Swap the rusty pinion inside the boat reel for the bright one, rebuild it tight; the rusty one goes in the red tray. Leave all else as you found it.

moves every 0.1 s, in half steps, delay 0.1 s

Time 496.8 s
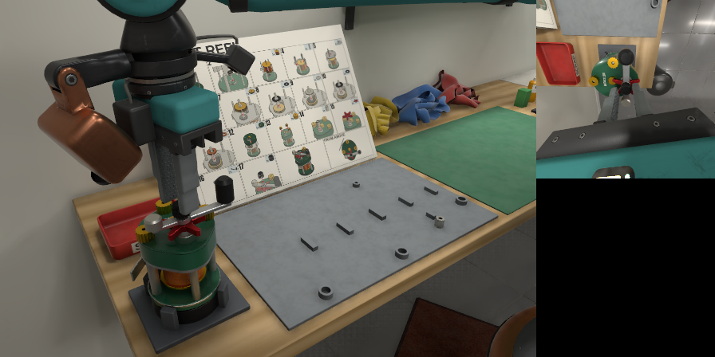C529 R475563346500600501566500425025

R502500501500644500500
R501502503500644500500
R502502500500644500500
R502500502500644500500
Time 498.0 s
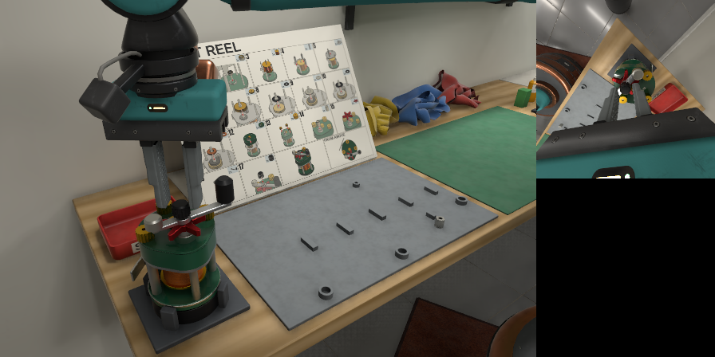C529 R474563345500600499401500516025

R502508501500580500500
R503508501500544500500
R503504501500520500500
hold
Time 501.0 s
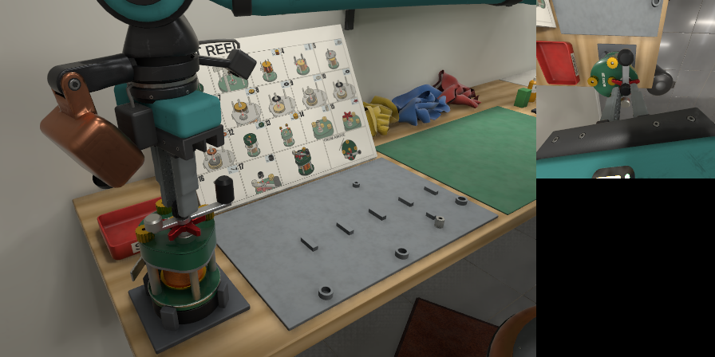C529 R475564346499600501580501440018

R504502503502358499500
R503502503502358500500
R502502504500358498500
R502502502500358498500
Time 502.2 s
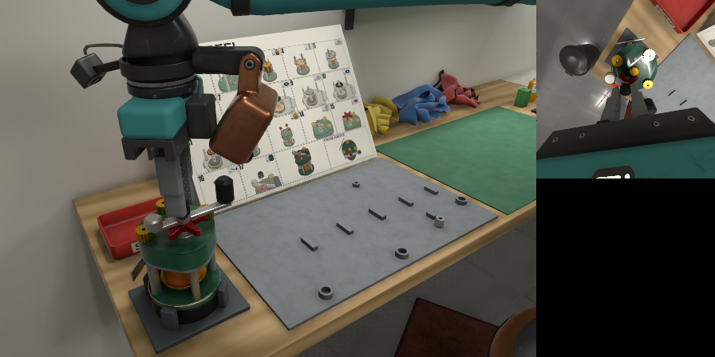C529 R474564346499600500508500600018

hold
R502500502
R502494502
R502488502
R502488502
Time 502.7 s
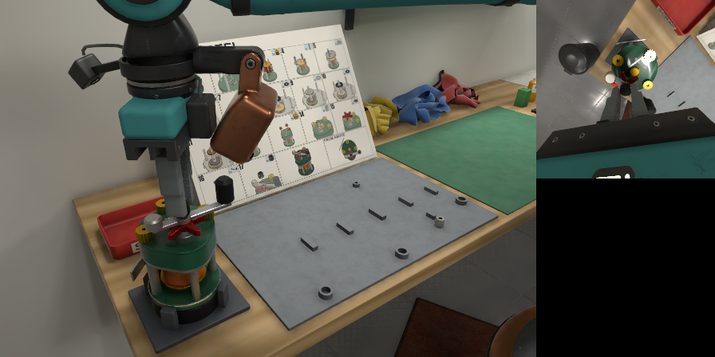C529 R474564346500600500508500600018

hold
R502496502
hold
hold
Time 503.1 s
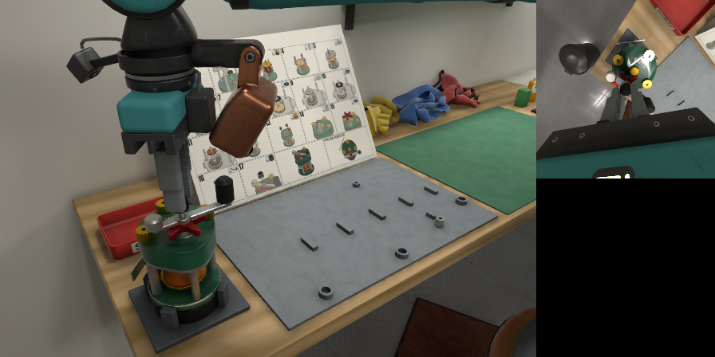C529 R474562346499600500508500600018

R504498502
R504490502
R504478502
R508464503500504500500
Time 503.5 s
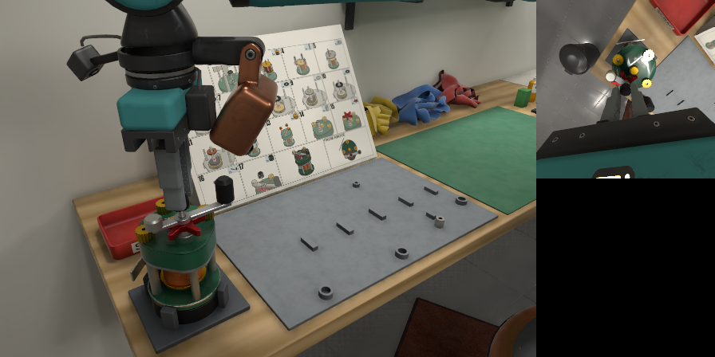C529 R474561346499600500508500600018

R515454509500510500500
R535460515500524500500
R559472524500540500500
R587486535500560500500
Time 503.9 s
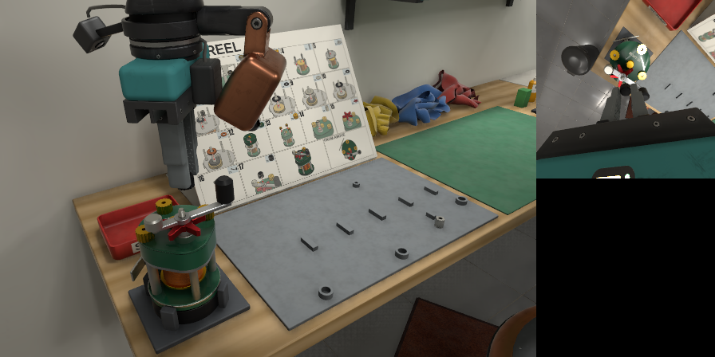C529 R479554348499600500519500598018

R609496546500576500500
R624506554500586500500
R628516557500586500500
R615540552500578500500
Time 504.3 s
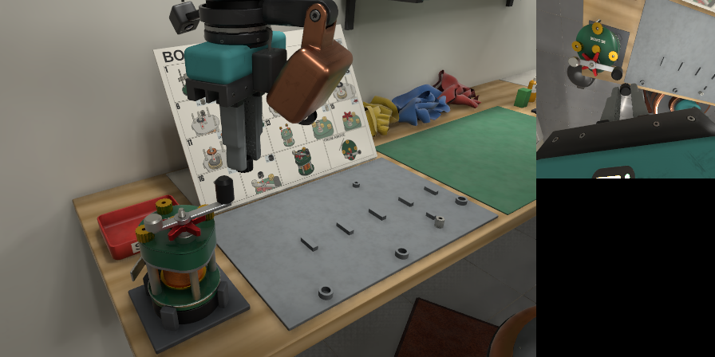C529 R497555356499600500560501580018

R597562542500566500500
R571592529500548500500
R551614518500532500500
R531632509500518500500
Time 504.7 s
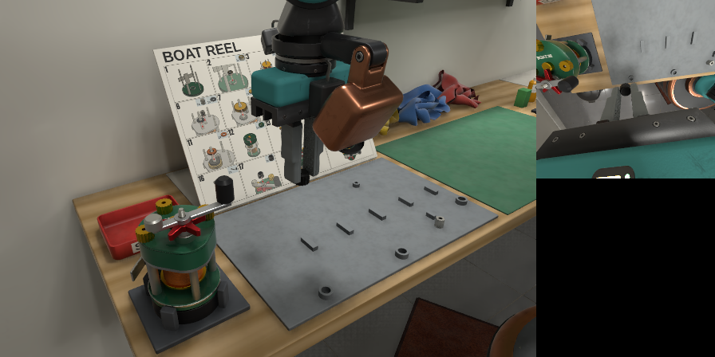C529 R509565361499600500581501559018

R517642504
R508642503
R502632504
R503604502
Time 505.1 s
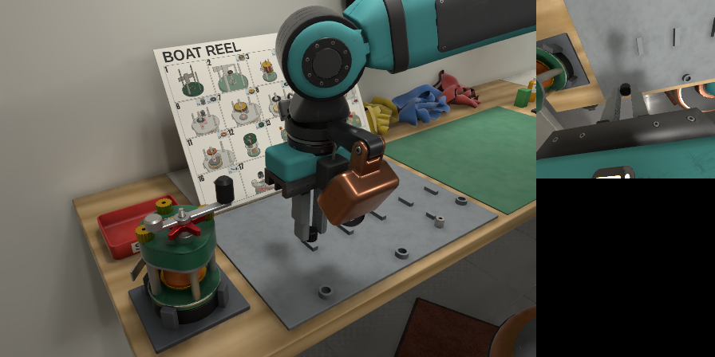C529 R512591362499600501584500554018

R503576502
R503550499
R500534500
R500520500
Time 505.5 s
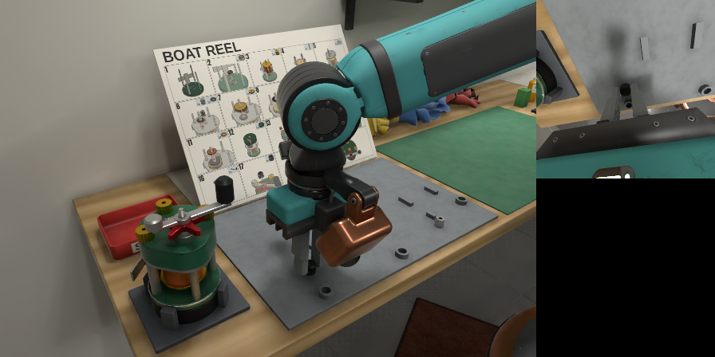C529 R512601362499600501584501554018

hold
hold
hold
R502500501500500500515
R502500501500500500512
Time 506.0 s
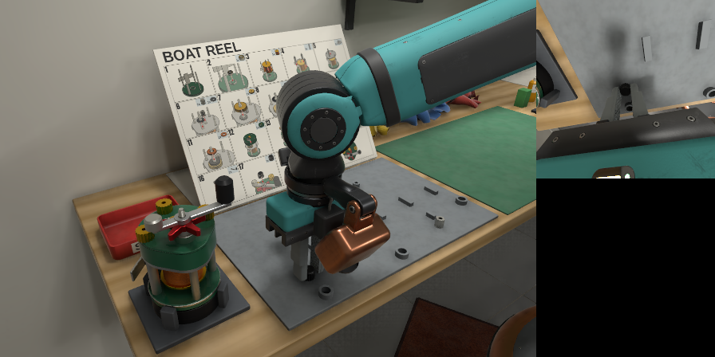C529 R512602362499600500584501554018

hold
hold
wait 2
R502484501
R501464503
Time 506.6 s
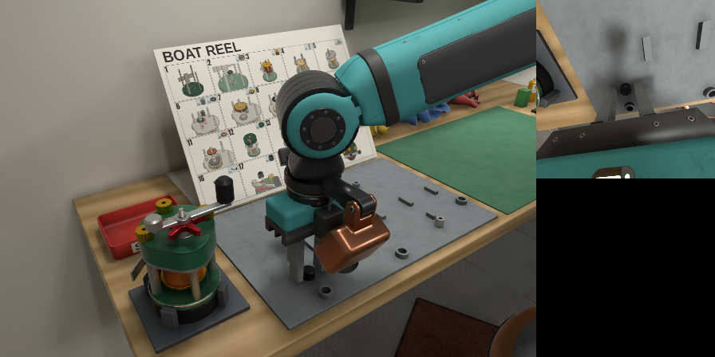C529 R512602362499600501584500554030

R501432503
R502404501
R502376497
R502362497500502500500
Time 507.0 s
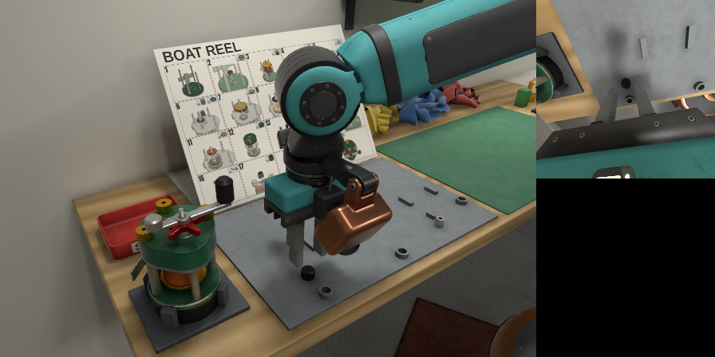C529 R511593362499600501584500554030

R500356493500508500500
R495362492500516500500
R480378487500534500500
R459398483500554500500
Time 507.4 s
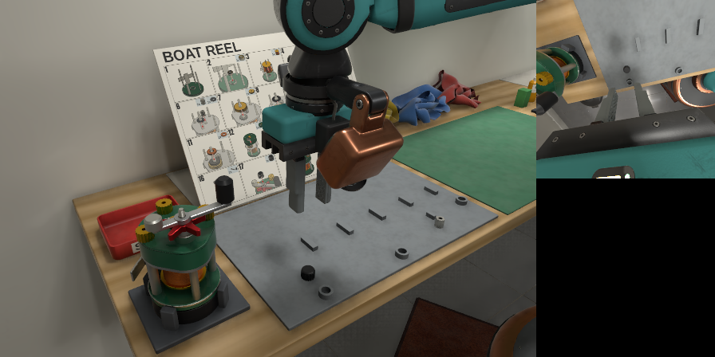C529 R511570361499600501586501551030

R433424473498578499500
R412448466498600499500
R399472462500618500500
R393488461500628500500
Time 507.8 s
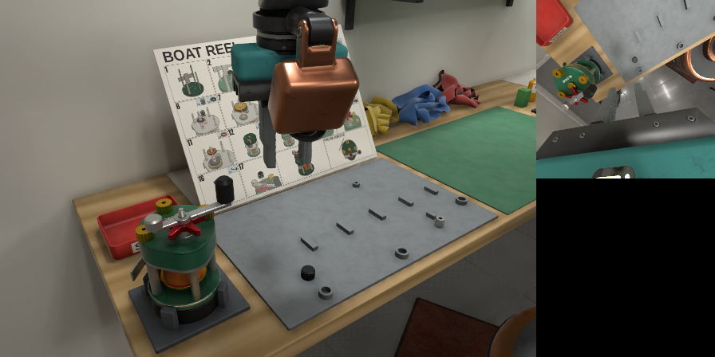C529 R502556357499600500599500516030

R393498457500630500500
R397504455500626500500
R412506462501610502500
R430508471499588503500
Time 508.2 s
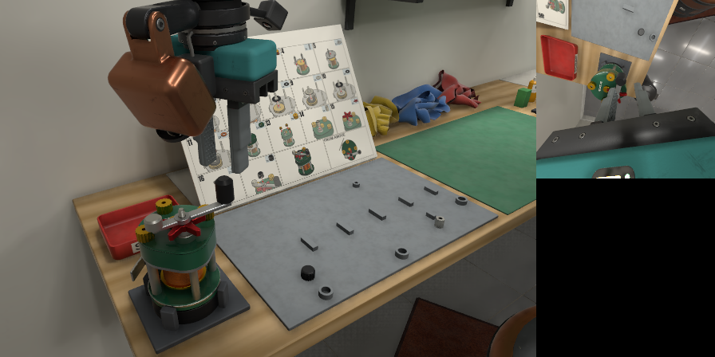C529 R483554349501600501580500440030

R456512483500560503500
R475518492499536501500
R490516497
hold
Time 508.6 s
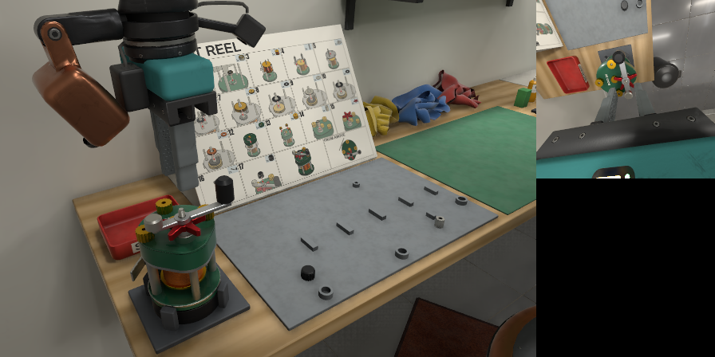C529 R476556346500600501556500417030

hold
hold
R502514501500498500503
R502526501500496500496
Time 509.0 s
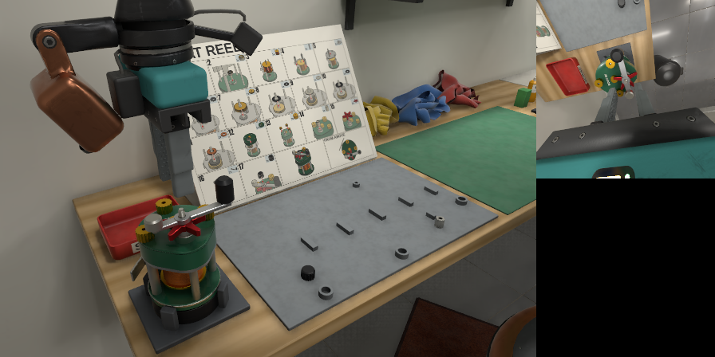C529 R475557346500600500554500416030

R502536501
R503538502500496500500
R503536502
R503532502
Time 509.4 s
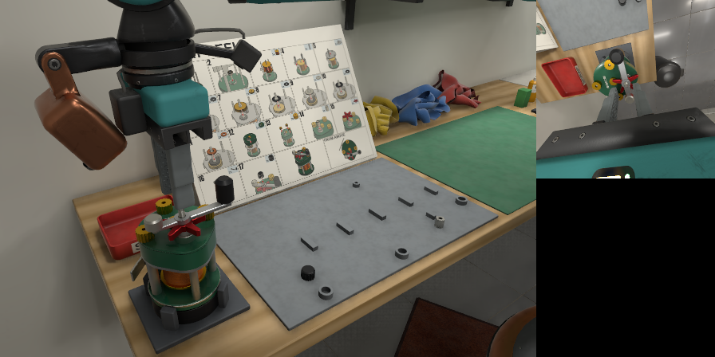C529 R475562346500600501555500417026

R503528502
R503524502
R502516501
hold
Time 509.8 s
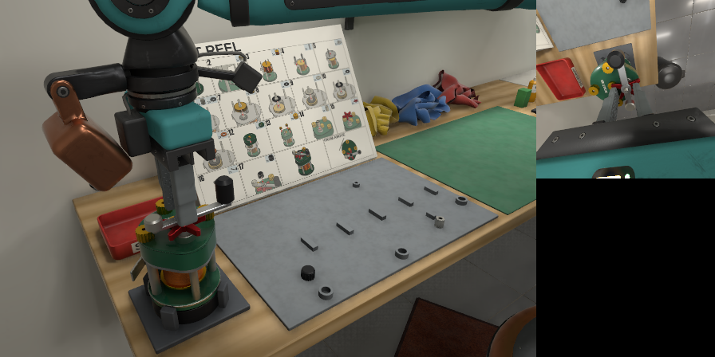C529 R475567346500600501556500417026

hold
hold
hold
R503500502500500500485
hold
